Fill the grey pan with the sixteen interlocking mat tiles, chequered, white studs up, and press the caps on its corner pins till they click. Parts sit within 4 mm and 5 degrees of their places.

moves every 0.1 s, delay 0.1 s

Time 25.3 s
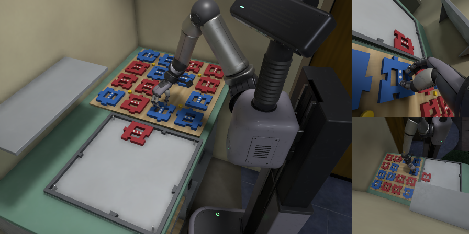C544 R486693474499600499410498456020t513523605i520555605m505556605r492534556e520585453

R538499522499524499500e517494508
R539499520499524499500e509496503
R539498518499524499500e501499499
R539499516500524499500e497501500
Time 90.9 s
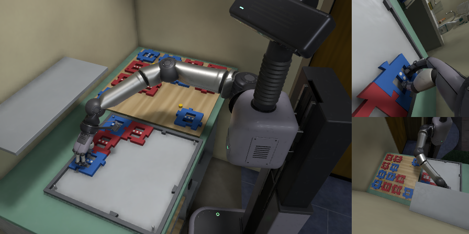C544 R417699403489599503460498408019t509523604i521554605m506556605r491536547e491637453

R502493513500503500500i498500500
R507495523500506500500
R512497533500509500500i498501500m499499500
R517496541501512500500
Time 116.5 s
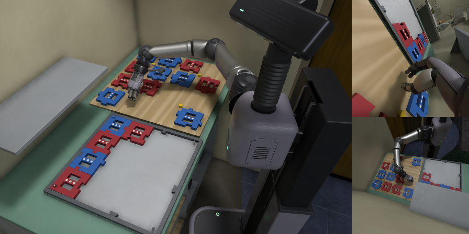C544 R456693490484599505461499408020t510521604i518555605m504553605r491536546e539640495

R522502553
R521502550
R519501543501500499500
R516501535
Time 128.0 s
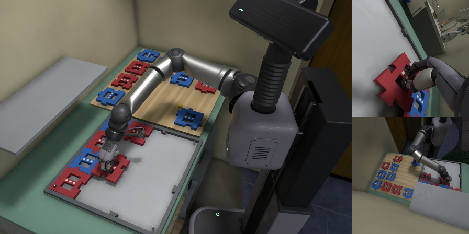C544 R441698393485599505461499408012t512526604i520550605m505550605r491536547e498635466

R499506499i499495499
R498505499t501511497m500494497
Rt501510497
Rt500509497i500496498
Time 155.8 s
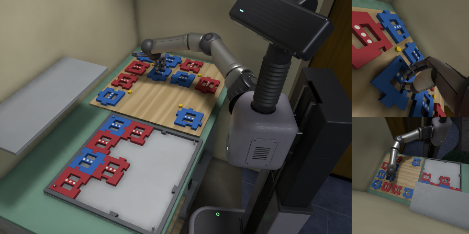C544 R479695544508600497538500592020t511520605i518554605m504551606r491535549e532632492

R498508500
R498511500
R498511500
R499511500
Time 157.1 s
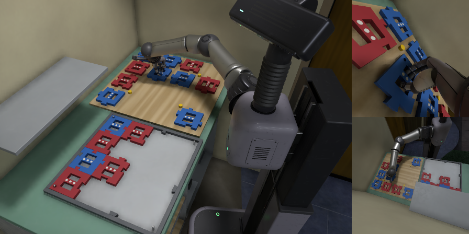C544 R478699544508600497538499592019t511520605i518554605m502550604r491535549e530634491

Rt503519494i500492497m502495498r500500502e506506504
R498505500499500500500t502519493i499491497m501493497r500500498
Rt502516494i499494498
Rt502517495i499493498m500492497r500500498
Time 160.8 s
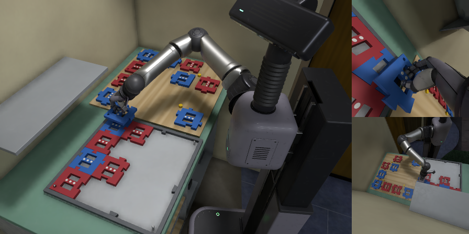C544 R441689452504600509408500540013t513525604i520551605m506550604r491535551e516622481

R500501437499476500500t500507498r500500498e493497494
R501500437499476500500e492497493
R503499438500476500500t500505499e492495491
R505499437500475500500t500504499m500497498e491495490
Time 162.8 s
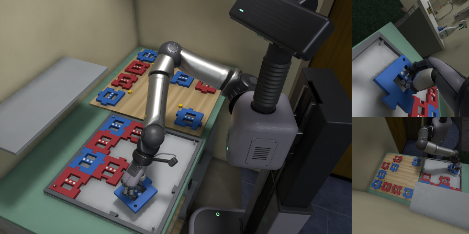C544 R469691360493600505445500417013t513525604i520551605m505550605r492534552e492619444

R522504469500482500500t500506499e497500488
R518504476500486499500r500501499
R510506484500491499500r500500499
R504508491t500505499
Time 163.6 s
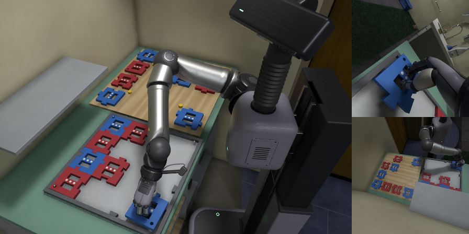C544 R477694351492600504461500408013t513525605i520551605m505550605r491535551e489621437

Rm500498499
hold
hold
R499501499498497499500
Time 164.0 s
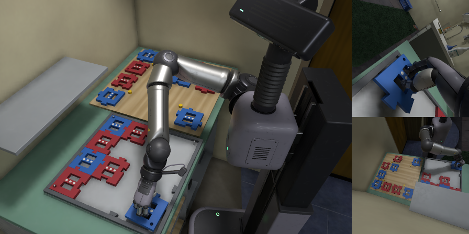C544 R476694351492600504461500408013t513525604i520551605m505550605r491535552e489621437

R499501499496495497500
R499502499496495497500i500498499
R499503499
Rt500504499m500497499r500500499
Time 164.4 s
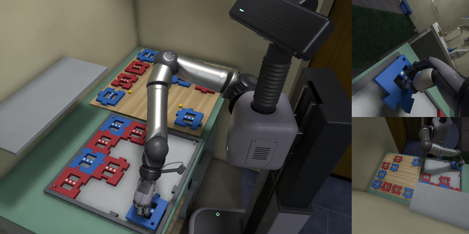C544 R477695351495600499466498406013t513525605i520551605m505550605r491535552e489622439

Rt500505499
Rt500506499i499498500m500496499
Rr500500499
hold
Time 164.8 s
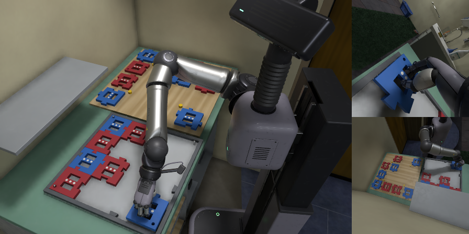C544 R477695351495600499466497406013t513525605i520551605m505549605r491535551e489622439

Rt500504499m500498499
R498502499500500499500t500503499i500499499m500499499
R497503499500499498500r500500501
R496505499t500503500r500499502
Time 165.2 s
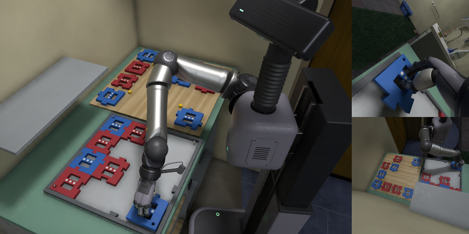C544 R477695351496600499466498406013t513524605i520551605m505550605r491535551e489623439

R497506499501499498500t500503499i500499500
R498505498t500505499i500498500m500497499
Rm500498499
R498502499t500504499r500501499
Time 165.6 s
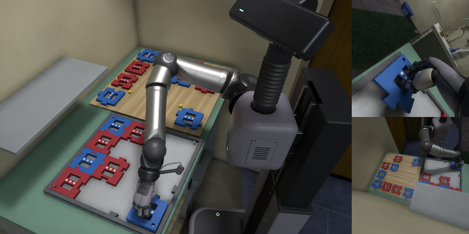C544 R477697350497600500467499406013t513525605i520551605m505550605r492534553e489623438

Rt500503500i500499500
Rm500499500r500500501
Rt500502500
Rt500502499i500500499
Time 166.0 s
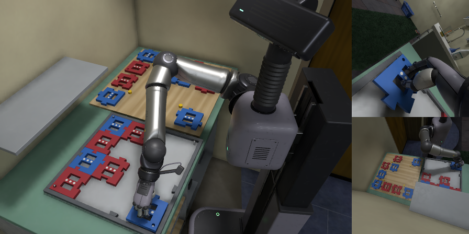C544 R477697351497600500467499406014t513524605i520551606m505550605r492534553e489623438

R497502499500501497500
R496503499501502494500m500499500r500500501
R496505498
R497506498t500504499i499498500m500497499
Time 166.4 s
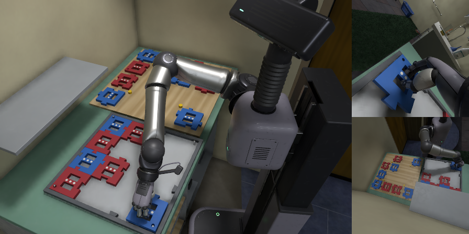C544 R476697351502600500465501406014t513524605i520552605m505551606r492534554e489623438

R498508498t500506499i499497500m500496498r500500499
R498509499r500500498
Rt500505499
Rt500504499i500499500m500498499
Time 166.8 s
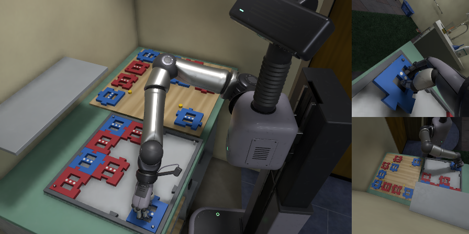C544 R476699351503600500465501406013t513525605i520551605m505550605r492534552e488625437

Rt500503499m500499499
hold
Ri500500499r500500501
Rt500502500m500499500
hold
R498501498500501500500t500505499i500498500m499497499
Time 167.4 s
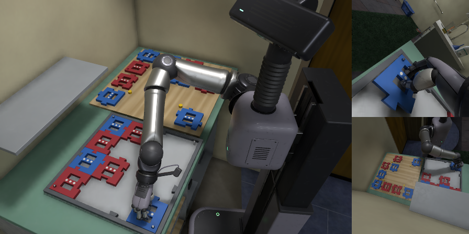C544 R476700351502600500465501406014t513524605i520551605m506550605r492534553e488625437

R499502498t501505499
Rm500498499r500500499
R499504499t501503499i500499500
R499505499
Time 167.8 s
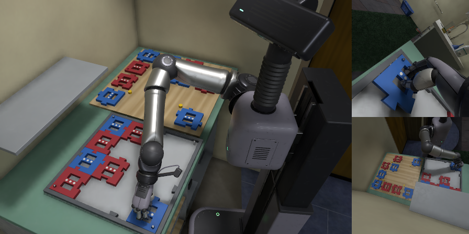C544 R476700350502600500464501407013t513524605i520551605m505550605r492534553e488625437

R499505499m500499500r500500501
R499504499t500503500i499500500
Rt500502500
Rr500500501
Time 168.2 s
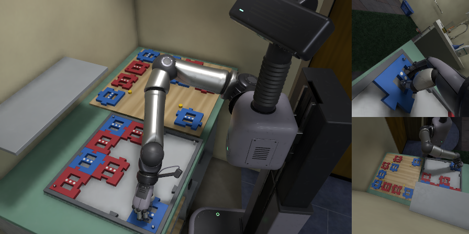C544 R477701350502600500464501407014t513524605i519551605m505550605r492534554e488625437

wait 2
Rt499493500i500504500m500502500
Rt499489499i501506500m500503500
Rm500504500
Rt500499500i501500500m501504501
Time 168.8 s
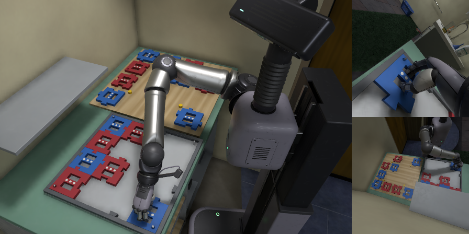C544 R477701350502600500464501407025t512517604i520556605m505551605r492534554e488625437

Rt500503501i500498500
Rt501506501i499497500m501504502
Rt501504500m501503502
Rt500501500m500502502
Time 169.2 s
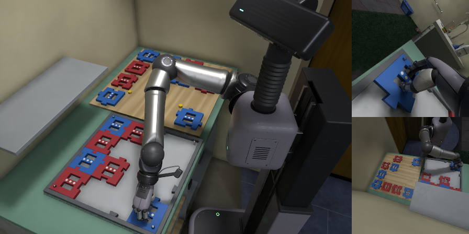C544 R477701351502600500464501407019t512521605i519553605m506552606r492534554e488625437

Rm500501502
Rm499500501
Rm499500500
Rm499500499
Rm500501498
Rm501502498
hold
R498500499m501502500
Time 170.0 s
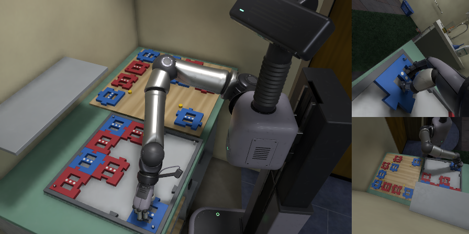C544 R477701351502600500464501407019t512521605i519553605m506551604r492534554e488625437

R498497498m501502502
R498493498m501500502
R497491498m499500502
R497490498t500501500i499501500m498499500
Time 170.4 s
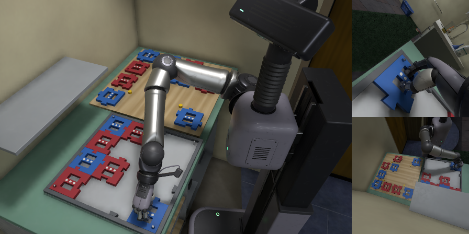C544 R477699350502600500464501407020t512521605i519553605m506552606r492534554e488624437

R495491502500501499500m498500499
R491492509500503500500t500501499i499501500m498500499
R486493520500506500500
R481493530500509500500e511490535
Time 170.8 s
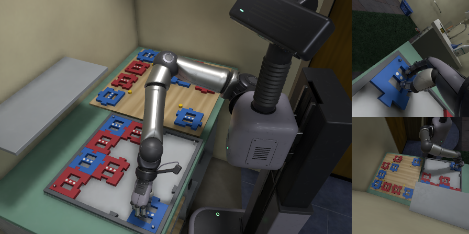C544 R476696352502600500463501407019t512522605i518554605m504552605r492534554e489623438

R477494539501511500500e514492542
R474495547501512500500
R472497552501513501500
R474498555501513501500
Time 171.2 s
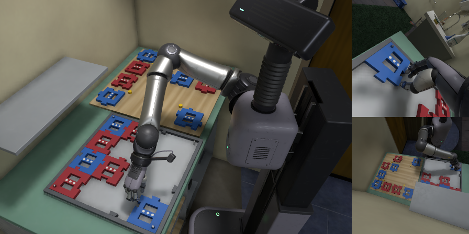C544 R467693367502600500450501413019t512522604i518554605m503552605r492534554e493620451

R477498557501513501500
R479498559501513500500e532497550
R482499560500513500500e534500550
R483501561501513500500e536503548
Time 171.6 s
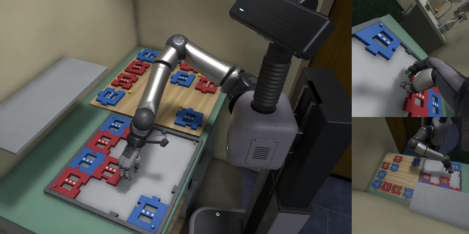C544 R461692386501600500438501422019t512522604i518554605m503552605r492534554e501620465

R485501561501513500500
R487502561501513500500
R489502561501513501500
R492502560501513501500
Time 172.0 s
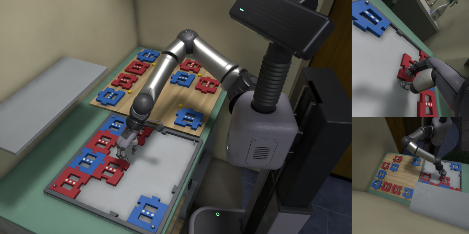C544 R457692406501600500427501432019t512522604i518554605m503552605r492534554e511621477

R494502560501512501500e546512537
R496503559501512500500e547515535
R498503559501512500500
R499504559501512500500
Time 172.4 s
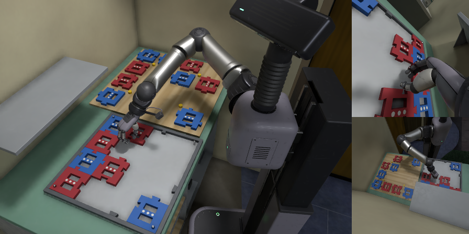C544 R456692424500600501419500441019t512522604i518554605m503552605r492534554e519623484

R501503559501512500500
R503502560501512500500
R506501560501512500500
R508501561501512500500
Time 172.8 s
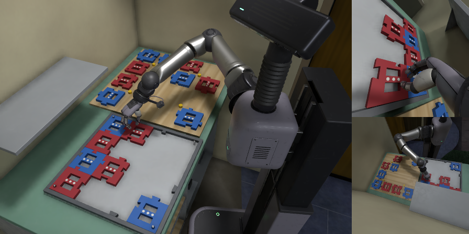C544 R457693446500600502411500454019t512522604i518554605m503552605r492534554e535629493

R508500560501512500500
R508499558501512500500
R510499557501511500500
R512501557501511500500
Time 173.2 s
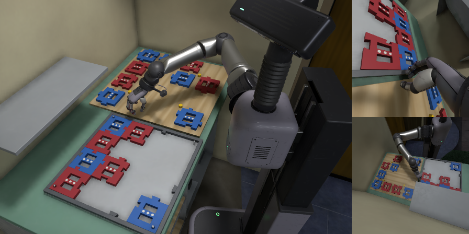C544 R460692465499600502406500466019t512522604i518554605m503552605r492534554e548636496

R515501558501511500500
R518500557501512500500
R520498555501512500500
R521498553502512500500
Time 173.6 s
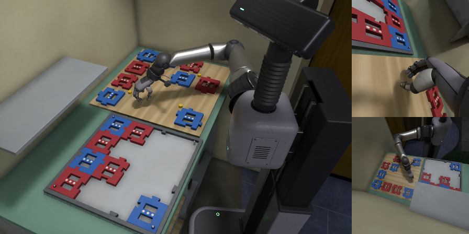C544 R465692482499600503403500477019t512522604i518554605m503552605r492534554e557643497

R522499553502511499500
R524500554501511499500
R526501555501511499500
R529502555501512500500
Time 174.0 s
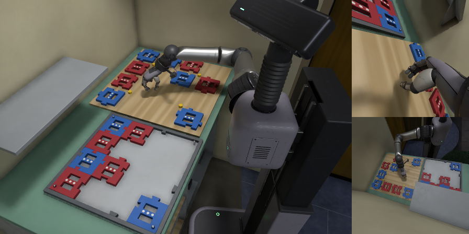C544 R474691502500600504400500491019t512522604i518554605m503552605r492534554e568652495

R530503554501512500500
R530503553501512500500
R531503552501511499500
R533504550501511499500
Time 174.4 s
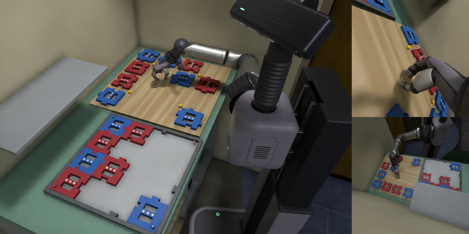C544 R484691520500600505400500504019t512522604i518554605m503552605r492534554e574656492

R537504549501511499500
R540504547501512500500
R542503547502512500500
R542502546502512500500
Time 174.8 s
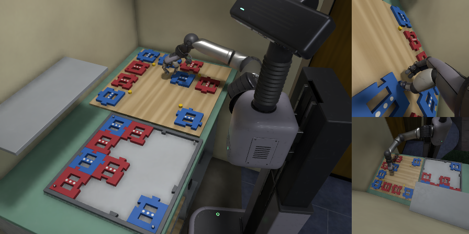C544 R497692536501600505401500516019t512522604i518554605m503552605r492534554e579659490

R542501544501511499500e508507495
R542501541501511499500
R542501538501511499500
R542501535501511500500
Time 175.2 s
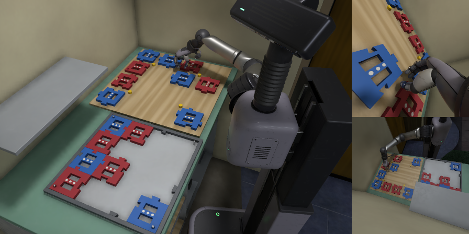C544 R511693550502600506404500529019t512522604i518554605m503552605r492534554e581661489

R537501530501509500500
R531502524501508500500
R521504516
R511506508501503499500
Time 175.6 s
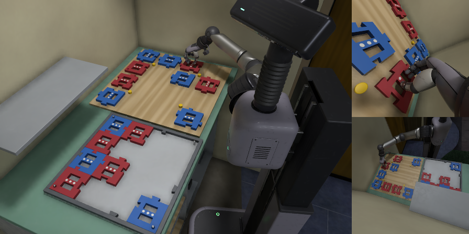C544 R522693560502600506407499537019t512522604i518554605m503552605r492534554e583661488

R504506502
R500506500
hold
hold
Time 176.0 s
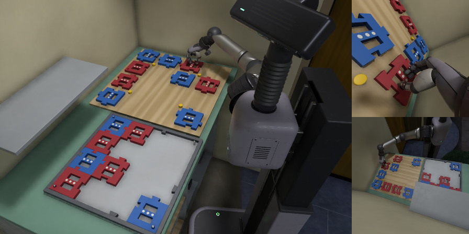C544 R524695561503600507408500538019t512522604i518554605m503552605r492534554e583661488

R498501498
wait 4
R500500498
hold
hold
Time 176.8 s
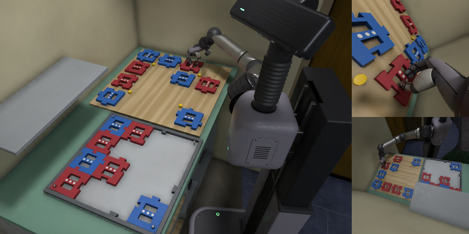C544 R524695561503600507408500538019t512522604i518554605m503552605r492534554e583661488

hold
hold
Rt501509501i499507500m500507500
hold
Rt500507500i500505500m500507500
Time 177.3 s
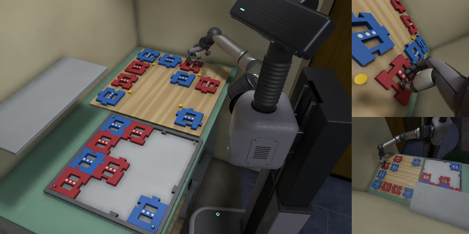C544 R524695561503600507408500538019t513525605i518558606m503556605r492534554e583661488

hold
hold
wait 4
R498503498
R497506498499500500500
